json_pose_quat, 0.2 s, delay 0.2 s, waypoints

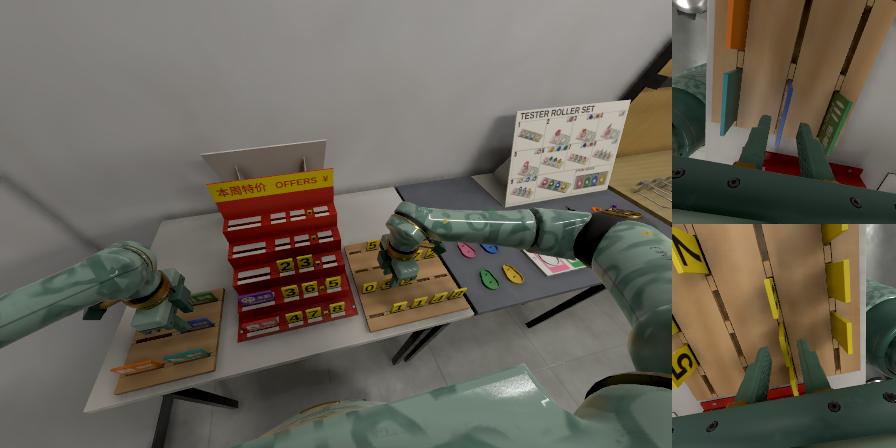R 379 -224 55, -1 0 -100, -100 -1 1, 30. L 377 278 71, 0 1 -100, 100 0 0, 30. Base. Camera 119 -17 592, 66 -15 -74, -22 -98 0
{"right": {"position": [0.379, -0.224, 0.055], "rotation": [0.003, 0.711, -0.703, -0.006], "gripper": 0.030}, "left": {"position": [0.377, 0.278, 0.071], "rotation": [0.002, -0.707, -0.707, -0.003], "gripper": 0.030}, "base": [0.000, 0.000, 0.000]}

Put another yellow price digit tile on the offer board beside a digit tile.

{"right": {"position": [0.378, -0.224, 0.046], "rotation": [0.001, 0.709, -0.706, -0.001]}, "left": {"position": [0.377, 0.279, 0.071], "rotation": [-0.001, -0.707, -0.708, 0.000]}}
